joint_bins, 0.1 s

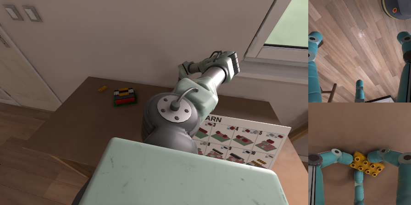R joints 98 121 -132 71 -99 65 29, -4 -740 760, 0 0 -100, 14 99 0, 32, tips 0 -23 131, 23 11 133, -22 10 132. L joints 109 38 67 113 -70 -115 -27, 51 607 1086, 0 0 -100, 0 -100 0, 142, tips 0 82 147, 71 -41 147, -71 -41 147. Torso joints 370. Base. Head -78 47. Camera 38 -78 1404, 14 -66 -73, -98 -21 0

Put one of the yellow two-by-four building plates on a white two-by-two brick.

119 129 138 133 128 131 129 31 128 128 128 128 128 128 129 129 128 128 128 128 128 128 128 128 255 128 128 128 128 128 128 128 128 128 128 128 128 128 128 128
